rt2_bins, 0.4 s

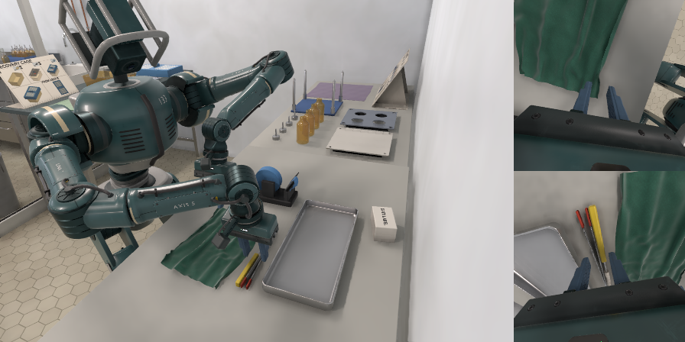R 547 -56 914, -5 19 -98, -96 -26 0, 34. L 322 34 917, 6 -24 -97, -96 -27 0, 28. Base. Camera 933 -485 1440, -57 67 -48, 77 63 -5

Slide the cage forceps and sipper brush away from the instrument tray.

0 128 128 121 128 128 128 170 128 128 128 128 128 128 189 128 128 128
